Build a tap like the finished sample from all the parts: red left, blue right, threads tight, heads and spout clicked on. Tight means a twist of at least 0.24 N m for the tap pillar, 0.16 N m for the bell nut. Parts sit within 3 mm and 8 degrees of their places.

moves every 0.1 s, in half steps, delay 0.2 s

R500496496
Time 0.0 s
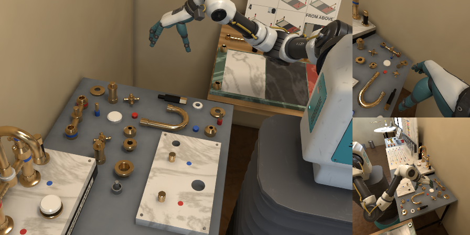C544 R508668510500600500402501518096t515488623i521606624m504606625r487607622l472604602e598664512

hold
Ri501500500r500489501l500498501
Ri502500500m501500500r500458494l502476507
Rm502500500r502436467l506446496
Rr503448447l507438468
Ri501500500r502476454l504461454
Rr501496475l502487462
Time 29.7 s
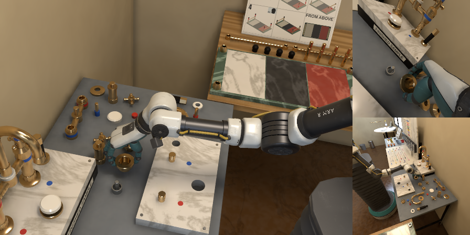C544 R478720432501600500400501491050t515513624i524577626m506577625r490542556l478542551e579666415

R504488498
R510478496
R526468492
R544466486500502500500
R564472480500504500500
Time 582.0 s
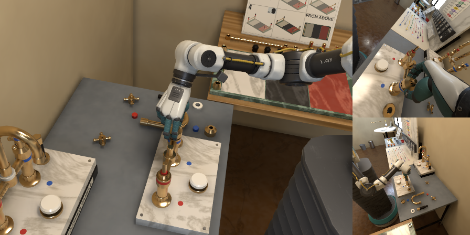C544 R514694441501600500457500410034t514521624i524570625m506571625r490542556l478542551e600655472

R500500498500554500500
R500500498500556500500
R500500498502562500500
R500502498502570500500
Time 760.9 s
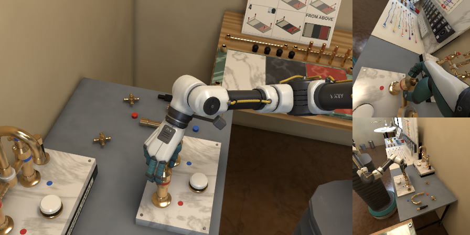C544 R507696404500600501448501415047t515516624i524578625m506578625r490540566l479539559e597655439

R500496498500432500500
R500496498500434500500
R502496498500444500500
R502496496500458500500
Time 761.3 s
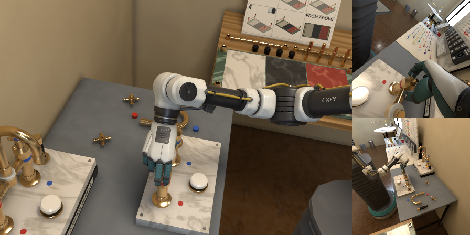C544 R507696404500600500486500401047t515516624i524578625m506578625r490540566l479539559e585658432

R502496498502478498500
R502496498502492498500
hold
hold
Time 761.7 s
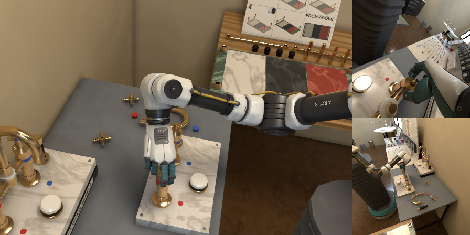C544 R507696404500600500516500401047t515516624i524578625m506578625r490540566l479539559e577660425

hold
Rt500505500i500495500m500495500
hold
Rt500505500i500495500m500495500
Rt500504500i500495500m500495500
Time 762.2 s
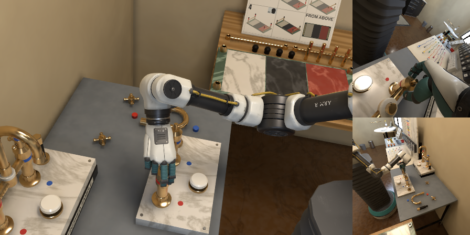C544 R507695404500600500517500401043t515518625i524576625m506575625r490540566l479539559e577660425

Rt500499500i500495500m500495500
Ri500494500m500499500
Rt500505499i499498499m500498499
Rt501514498i499496499m500496498r500500497l500501498
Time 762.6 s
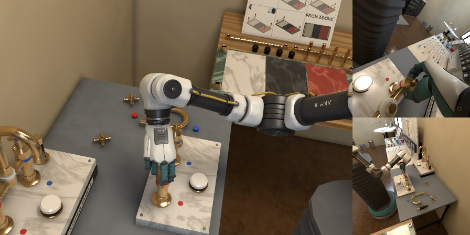C544 R507695404500600500517500401037t515519625i524571626m506571626r490540566l479539559e577660425

Rt501518496i499495498m500493497l501500497
Rt501514497i499495499m500495498r500500497
Ri499493499m500494499r500500497l501500498
R502496498r500500497l500500498
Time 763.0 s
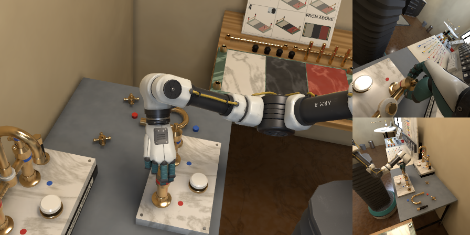C544 R507696404500600500517500401035t515521624i524571625m506571625r490540564l479539557e577660425

R502498498500506502500t501513497m500493498l500500498
R502500498500512502500t501514498m500493498r500500497l500500498
R502500498500520500500t502514497i499493498l500501498
R502498498500526500500t502516497i499492498m500492498r500501497l500501498
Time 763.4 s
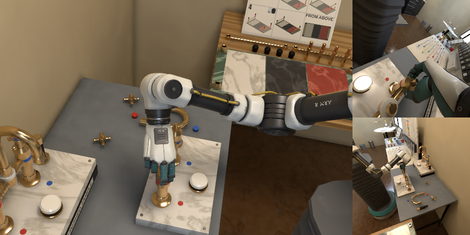C544 R507696404500600500514500401034t515521624i524571626m506571625r490540561l479539555e577660425

R502498500500536500500t503518496i499492498m500492497l500501498
R502498500500546500500r500501498
R502498500500552500500r500501498l500501499
R502498498500554500500i499491498l500501499
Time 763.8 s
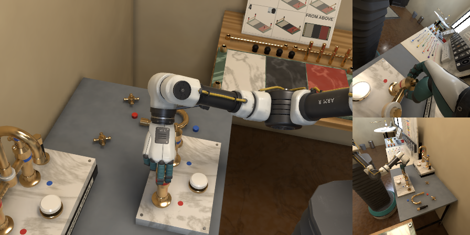C544 R507696404500600500494500400034t514522624i524570625m506571625r490541558l479540552e582659430

R502500498500554500500
R502498498500552500500r499502499
R502498498500552500500
R502500498500554500500
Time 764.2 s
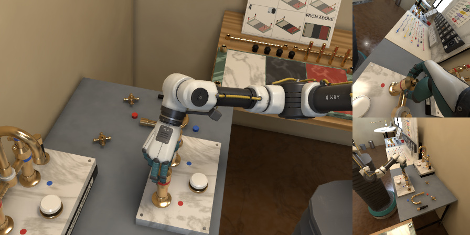C544 R507696404500600500459500409034t514522624i524571625m506571625r490542556l478541551e591656436

R502500498500554500500
R500500498502554500500
R500500498502558500500
R500498498500562500500
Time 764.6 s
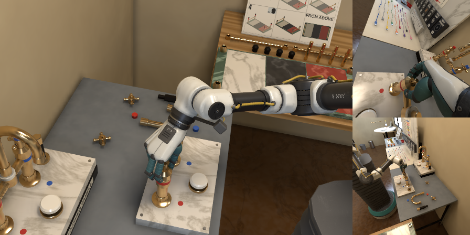C544 R507696404500600500429500429034t514522624i524571625m506571625r489543556l478541551e599655440

R500500498500572500500
R500500498502580500500
R500498498502584500500
R500500500502588500500
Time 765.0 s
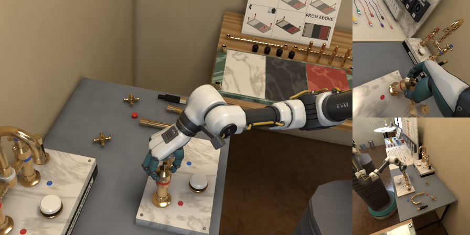C544 R507696404500600499406500467034t515522624i524571625m506571625r489543556l478541551e605662433

R502500500502586500500
R502498498502588500500
R502498498502588498500
R500498498500588498500
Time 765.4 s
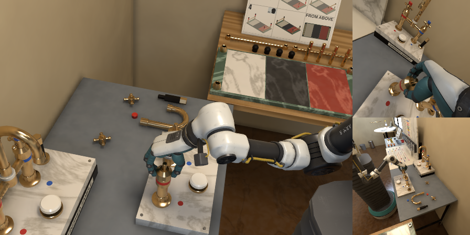C544 R507696404500600499403500524034t515522624i525571625m506571625r489543556l478541551e605677409

R500500498502588498500
R502500498502588498500
R502500498502588498500
R500500498500584498500
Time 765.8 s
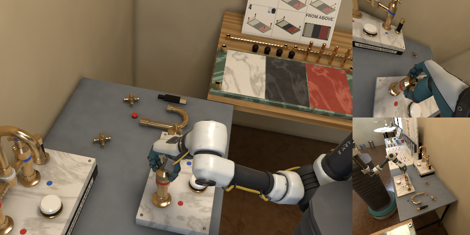C544 R507696403500600499428501570034t516522624i525570625m506570625r489543556l478541551e597681385

R500500498500568498500
R500500498500550500500
R500498498502530500500
hold
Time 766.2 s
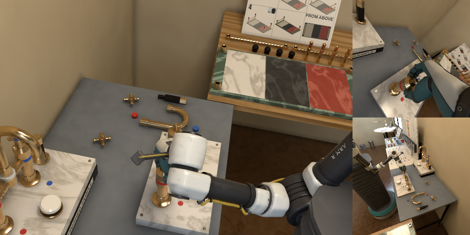C544 R507696403500600499480501598034t515522624i525570625m506570625r489543556l478541551e587679375

R500498498500502498500
hold
hold
Rt502513498i498493499m500494499
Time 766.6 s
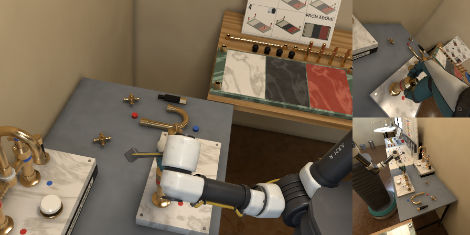C544 R507696403500600500489500599034t515522624i525570625m506570625r489543556l478541551e584678374

Rt501505500i499498500m500498500
R502498500t500499500i500501500m500501500
Rt500497500i501503500m500503500
Rt500495500i501505500m500505500
R500498498t500495500i500506500m500506500r500498504l500500503
Rt500497500r500499503l500499503
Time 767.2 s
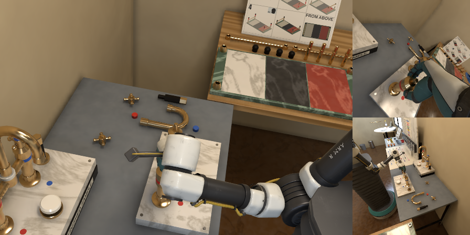C544 R507696404500600499489501599039t515519624i525573625m506572625r489543556l478541551e584678374

Rt500499500i499502500r500498507l501498506
R502496498500498500500r500500504l500499504
R502496498500488500500r500500504l500500503
R502496498500476500500r500500502l500500502
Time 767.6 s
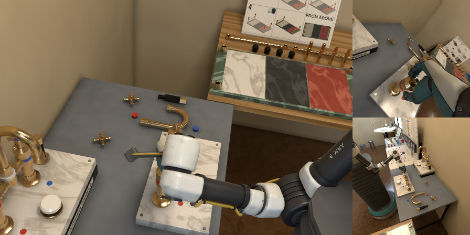C544 R507696404500600499489501599047t515515625i524578626m506577625r490542560l478540554e584678374

R502496496500462500500r500500502
R502496496500448502500
R502496498500424502500r500500501l501500501
R502498500500402500500r500499501
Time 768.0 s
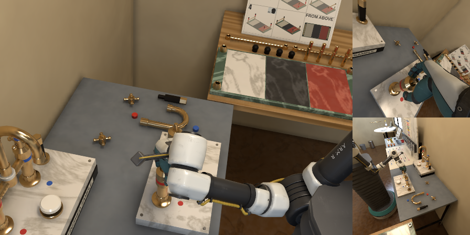C544 R507696403500600499470501595047t515515625i524578626m506577625r490541564l478540558e587679375

R502498500500390500500
R502496498500388502500l500499501
R500496498500390502500r500500501
R500496498500392502500
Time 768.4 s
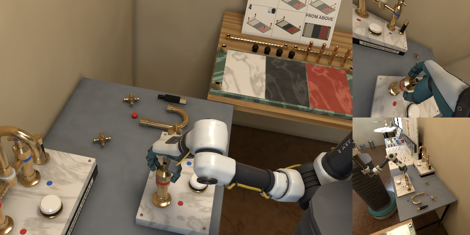C544 R507696404501600500418501557047t515515625i524578626m506577625r490541565l479540559e598681387

R500498498498392500500
R502498496498394500500
R502496496498400500500
R500496496498408500500
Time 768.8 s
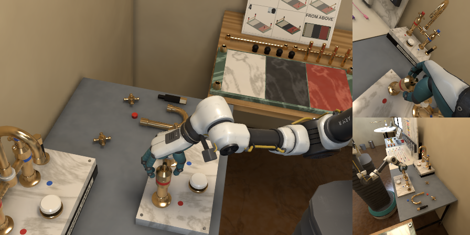C544 R507696404500600501400500495047t515515625i524578626m506577625r490541566l479539560e606672419

R498496498498418498500
R498496498498426500500
R498496500498430500500
R500496500498432500500
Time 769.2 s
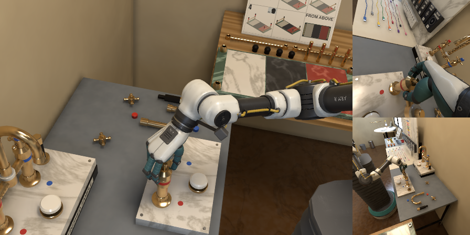C544 R508696404500600501427501431047t515515625i524578626m506577625r490541566l479539560e602657438

R498496498498432498500
R498496498500432500500
R498498498500432500500
R502498498500432500500
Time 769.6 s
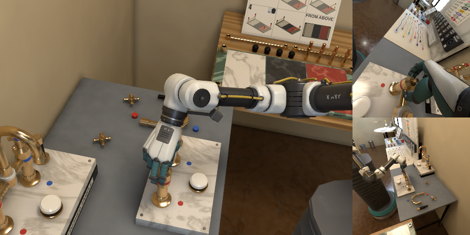C544 R508696404500600500461500408047t515515625i524578626m506577625r490541566l479539560e592656437

R502496496500442500500
R500496496502456500500
R500496498502474498500
hold
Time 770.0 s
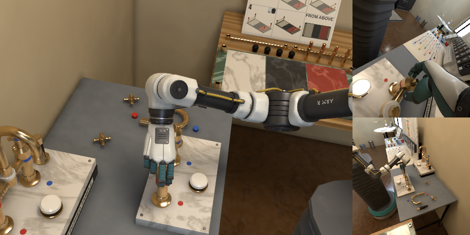C544 R507696404499600500505500400047t515515625i524578626m506577625r490541566l479539560e581659428

hold
hold
Rt500506500i500495500m500496500
R502498498
Ri500495500m500496500
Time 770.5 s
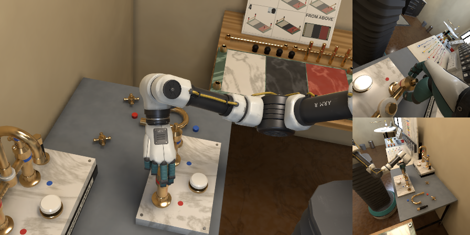C544 R507696404500600500516500401047t515515625i524578626m506577625r490541566l479539560e577660425

Rt500505500i500494500m500496500
Rt500500499i500494500m500496500
Ri500499500m500496501
Rt500505499i499497499m500499500
Rt502520497i499491498m500494498r500500498l500501498
Rt502527494i498487497m500490496r500500497l501500497
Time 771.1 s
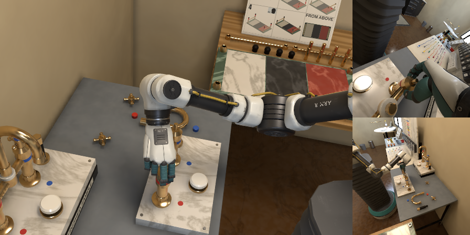C544 R507696404500600500516500401037t515520624i524571626m506572625r490541566l479539560e577660425

hold
Rt502525493i498485496m500489496r500500497l501501497
Rr500500497l501500497
R502496498500504502500
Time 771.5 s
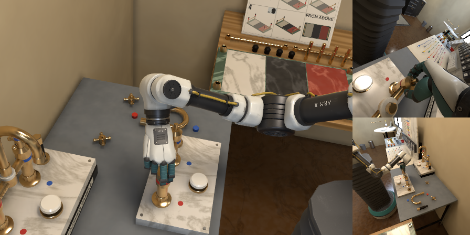C544 R507696404500600500516500401034t515523624i524571626m506571625r490541563l479539557e577660425

R502496498500510502500r500500497l500500498
R502498498500516500500
R500498498500522500500t504525493r500501497l500500498
R500498498500530500500
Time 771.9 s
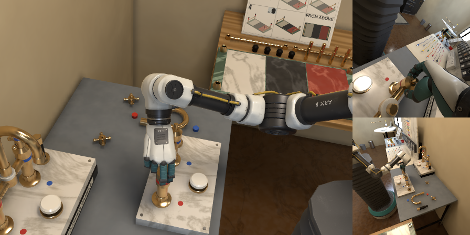C544 R507696404500600500512500401033t514523624i524571625m506571625r490540560l479539554e578660426

R502496498500540500500r500501498l500501498
R502496498500544500500
R502496498500546500500r500501498
R502496498500548502500l500501499
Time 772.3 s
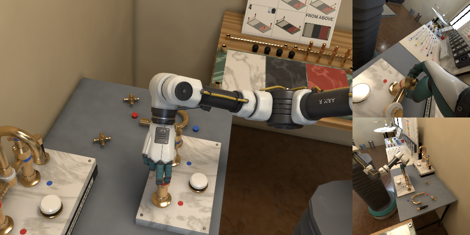C544 R507696404500600501489501401033t514523624i524571625m506571625r490541558l479540552e583659430

R502496498500548502500t504526492i498485496m499488496r500501499
R502496498500546500500r500501499l500501500
R500498498500546500500t505529491i498483496m500486495
R500498498500546500500t505532489i497481495m500485494
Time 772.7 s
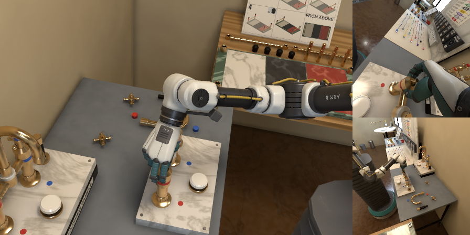C544 R507696404500600500458501409033t514523624i524571625m506571625r490542556l478541551e592656436

R502498498500546502500t504527492i498484496m500488496
R502498498500546502500t504526492
R502498498500548500500
R500498498500550500500t505529491i497483495m500487495
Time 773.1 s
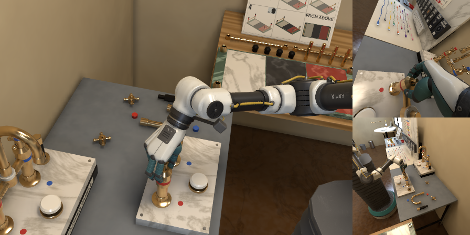C544 R507696404500600500432500427033t514523624i524571626m506570625r490543556l478542551e598655439

R500498496500552500500t505532488i497481494m500485494
R500498496500548500500
R500498496500538500500t504532489
R500498496502522500500t505534488i497480494m500485494
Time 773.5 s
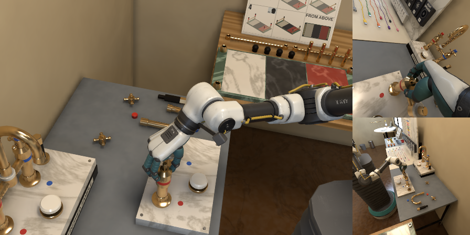C544 R507696404500600500411500454032t515523624i524571626m506570625r490543556l478542551e604659436

R500498496502510500500
hold
Rt505529491i497484495m500488495
Rt505524493i497486496m500490496
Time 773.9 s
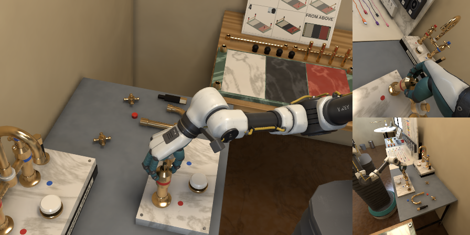C544 R507696404500600500406500467032t514523624i525570626m506570625r490543556l478542551e606664431

hold
hold
R500496498500514500500
R500496498500526500500t505528492i498483496m500488496
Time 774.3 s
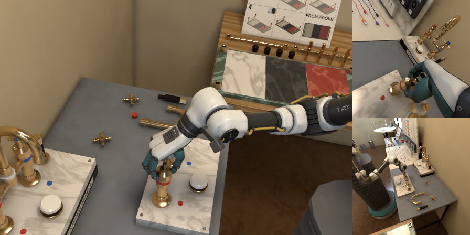C544 R507696404500600500406500467033t515523624i524571625m506570625r490543556l478542551e606664431

R500496498500534500500t503524493i498485496m500490496
R502496496500534500500
R500496496500522500500
Rt504528492i498483496m500488496
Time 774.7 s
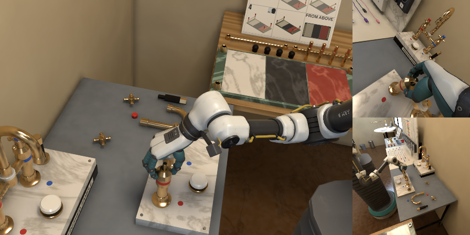C544 R507696404500600500401500483033t515523624i524571626m506570625r490543556l478542551e606668426

R500496498t505531490i498482495m500486495
Rt505529491m500487496
Rt504524493i498485496m500490497
hold
hold
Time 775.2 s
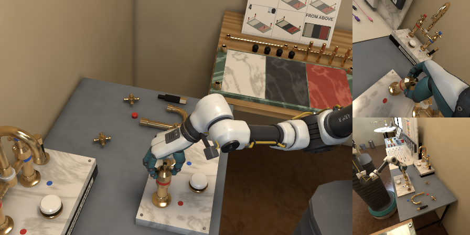C544 R507696404500600500400500490033t515523624i524571626m506570625r490543556l478542551e606670422

hold
R498496496
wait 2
Rt504528492i497483496m500488496
Rt504525493i497485496m500490496
R500496496500508500500t504528492i497483496m500488496
R500496496500522500500t504525493i498485496m500490496
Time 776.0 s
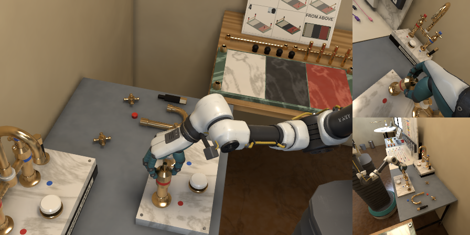C544 R507696404500600500400500490033t515522624i524571626m506570625r490543556l478542551e606671421

R500496496500532500500
R500496496500534500500t504528492i498484496m500488496
R500496498502528500500t504531490i498482495m500487495
R500496498502516500500t505535488i497480494m500485494
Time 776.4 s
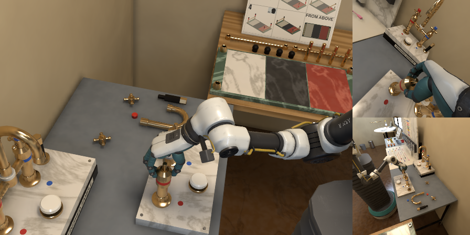C544 R507696404500600499400500505033t515522624i524570626m506570625r490543556l478542551e606674416

hold
Rt505531490i497482495m500487495
Rt504525493i498485496m500490497
R500496498500502500500
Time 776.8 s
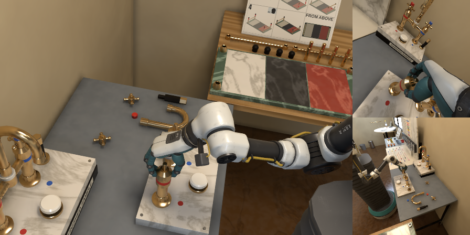C544 R507696403500600500401500515033t514523624i524570626m506570625r490543556l478542551e605676410

R500496498500514500500
R500496498500526500500
R500496496500534500500
R500498496500534500500
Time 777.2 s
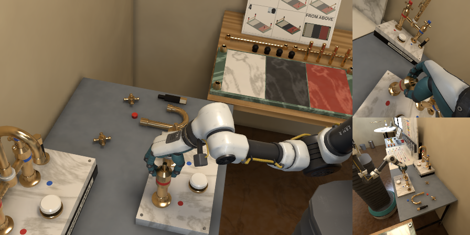C544 R507696404500600500402500520033t515522624i524570626m506570625r490543556l478542551e605677408

R500496496500522500500t504527492i498484496m500489496
Rt505530490i498483495m500488495
Rt505533488i498481494m500486494
Rt505531490i497482495m500487495
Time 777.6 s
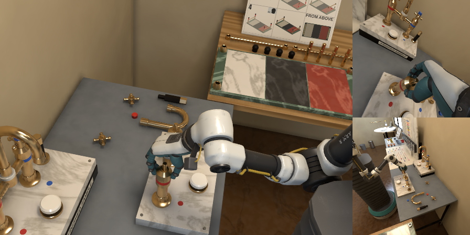C544 R507696403500600499407500538033t514522624i524570626m506570625r490543556l478542551e603680399

Rt504525493i497485496m500490497
R500496498502508500500
R500496498500522500500i498485496
R500496498500532500500
R500496498500536500500
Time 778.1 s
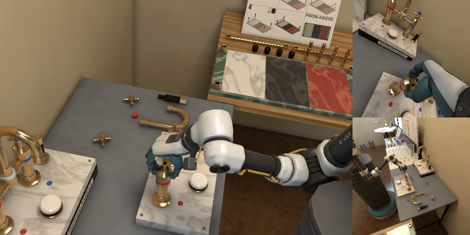C544 R507696403500600500408500539033t515522624i524570626m506570625r490543556l478542551e603680397

R500496496502528500500t504528491i498483495m500488495
Rt505532490i498482495m500487495
R500496498500504500500t505535488i497480494m500485494
Rt506534488
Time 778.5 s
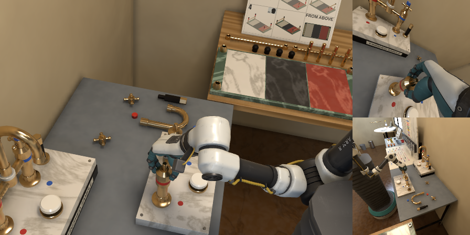C544 R507696403500600499418500558033t514522624i524570626m506570625r490543556l478542551e600681389

Rt505527492i497484496m500489496
R500496498500502500500t506530491i498483495m500488496
R500496496500514500500t506533489i498481494m500486495
R500496496500526500500t506535488i497480494
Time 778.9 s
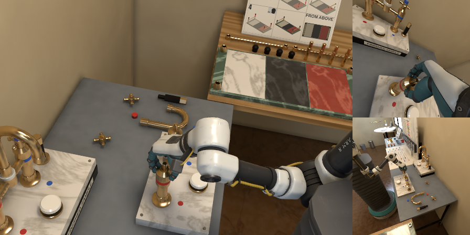C544 R507696403500600499420500559033t514522624i524570626m506570625r490543556l478542551e599681389

R500496496500534500500
R500496496502534500500m500485494
R500496496502524500500
hold
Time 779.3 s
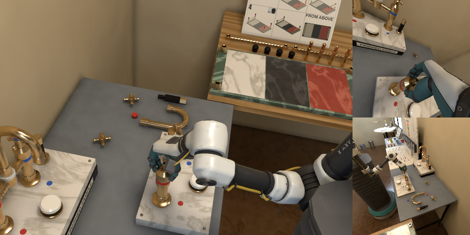C544 R507696403500600499427500568032t514523624i524570626m506570625r490543556l478542551e597681384

hold
hold
R502496498500514500500
R502496498500528500500
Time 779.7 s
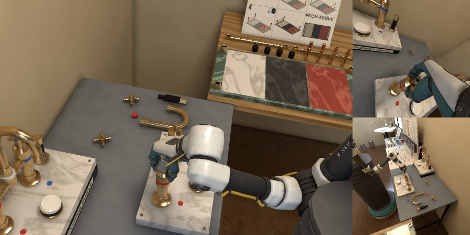C544 R507696403500600500436500577032t512523624i524570626m506570625r490543556l478542551e595681381

R500496498500536498500t509534488
R500496498500534498500
R500496498500522500500
R502496498t512535488
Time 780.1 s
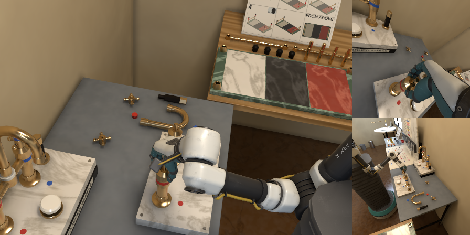C544 R507696403500600500448500585032t512523624i524570626m506570625r490543556l478542551e593681378

R502496498500504500500
hold
hold
R500496496500514500500
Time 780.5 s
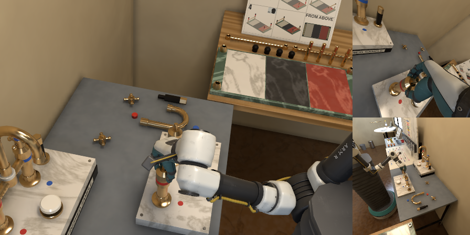C544 R507696403500600499456500590032t512522624i524570626m506570625r490543556l478542551e591680377

R500498496500528500500
R500498498500536500500t513535487
R500498498500536500500
R500498496500526500500
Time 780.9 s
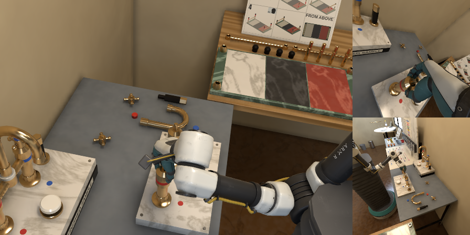C544 R507696403500600499464501593032t512522624i524570626m506570625r490543556l478542551e589680376

hold
Rt516535487
R500496498
Rt518535487
